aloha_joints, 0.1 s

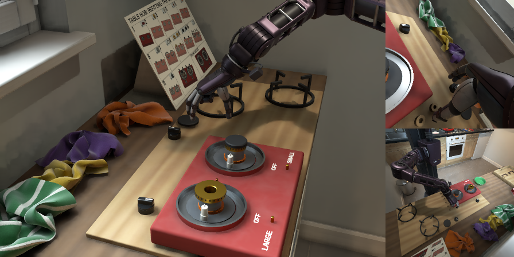R joints 107 55 -120 99 67 -46 54, 569 -242 105, 0 0 -100, 100 6 0, 74, tips 13 -4 105, 20 82 105, 5 83 105, -8 33 55, -18 33 50. Torso joints 586. Base. Camera 612 681 586, 0 -87 -49, -100 0 0
[1.863, 0.954, -2.102, 1.728, 1.161, -0.799, 0.942, 0.92, 0.013, -0.004, 0.105, 0.020, 0.082, 0.105, 0.005, 0.083, 0.105, -0.008, 0.033, 0.055, -0.018, 0.033, 0.050, 0.586, 0.000, 0.000, 0.000]

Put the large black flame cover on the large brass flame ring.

[1.821, 0.966, -2.129, 1.552, 1.279, -0.683, 0.736, 0.92, 0.013, -0.004, 0.105, 0.019, 0.082, 0.105, 0.005, 0.082, 0.105, -0.008, 0.034, 0.055, -0.017, 0.033, 0.050, 0.586, 0.000, 0.000, 0.000]
